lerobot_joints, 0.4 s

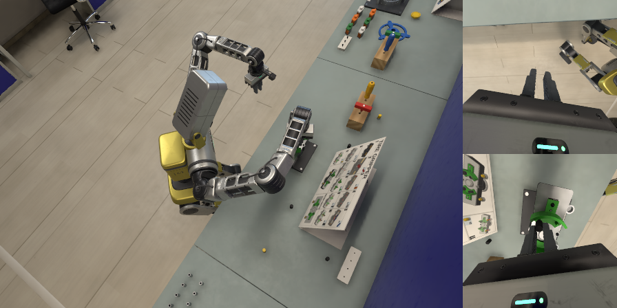R joints 122 18 -109 78 -59 90 164, 479 -77 160, -1 -1 -100, -94 34 1, 14. L joints -34 129 58 107 -55 94 -12, 375 241 197, -1 0 -100, -86 -51 0, 16. Torso joints 301. Base. Camera 210 -689 1316, -2 48 -88, 97 -19 -13
{"right_j1.pos": 121.9, "right_j2.pos": 18.2, "right_j3.pos": -109.1, "right_j4.pos": 77.6, "right_j5.pos": -58.8, "right_j6.pos": 90.5, "right_j7.pos": 163.7, "right_grip.pos": 12, "left_j1.pos": -34.4, "left_j2.pos": 129.2, "left_j3.pos": 57.6, "left_j4.pos": 107.4, "left_j5.pos": -55.1, "left_j6.pos": 94.3, "left_j7.pos": -11.7, "left_grip.pos": 15, "t1.pos": 300.9, "forward.pos": 0.0, "left.pos": 0.0, "turn_left.pos": 0.0}

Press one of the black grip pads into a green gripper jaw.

{"right_j1.pos": 121.2, "right_j2.pos": 18.5, "right_j3.pos": -109.5, "right_j4.pos": 78.7, "right_j5.pos": -59.4, "right_j6.pos": 89.3, "right_j7.pos": 164.1, "right_grip.pos": 0, "left_j1.pos": -34.4, "left_j2.pos": 129.2, "left_j3.pos": 57.6, "left_j4.pos": 107.4, "left_j5.pos": -55.1, "left_j6.pos": 94.3, "left_j7.pos": -11.7, "left_grip.pos": 15, "t1.pos": 300.9, "forward.pos": 0.0, "left.pos": 0.0, "turn_left.pos": 0.0}
